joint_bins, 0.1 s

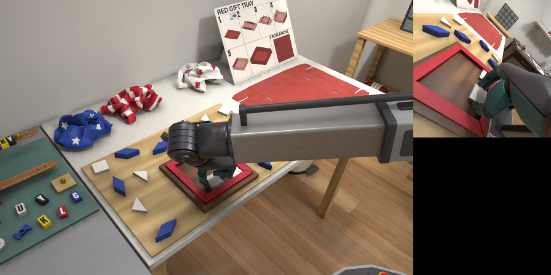R joints -55 77 252 -28 -103 132, 502 474 841, 0 -2 -100, 21 -98 2, 35, tips 15 20 122, 23 70 123, 6 70 123, -8 29 65, -17 31 56. Torso joints 701. Base. Camera -9 816 1492, 66 -40 -64, -49 -87 4

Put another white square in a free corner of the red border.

128 127 128 128 128 128 56 128 124 129 128 130 128 128 130 129 128 128 128 128 128 128 128 128 128 128
